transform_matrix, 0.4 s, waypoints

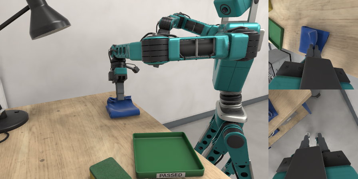R 392 -20 153, 20 9 -98, 31 -95 -2, 34. L 487 259 55, -21 43 -88, 54 -70 -47, 6. Camera 201 940 354, 29 -90 -33, -95 -31 0
right matrix: 0.929 0.315 0.195 0.392 0.303 -0.949 0.088 -0.020 0.213 -0.023 -0.977 0.153; gripper: 0.034
left matrix: 0.818 0.536 -0.209 0.487 0.569 -0.700 0.432 0.259 0.085 -0.472 -0.878 0.055; gripper: 0.006

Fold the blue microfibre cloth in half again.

right matrix: 0.928 0.315 0.198 0.392 0.303 -0.949 0.089 -0.020 0.216 -0.023 -0.976 0.154
left matrix: 0.820 0.529 -0.220 0.491 0.566 -0.688 0.453 0.252 0.089 -0.496 -0.864 0.035; gripper: 0.000
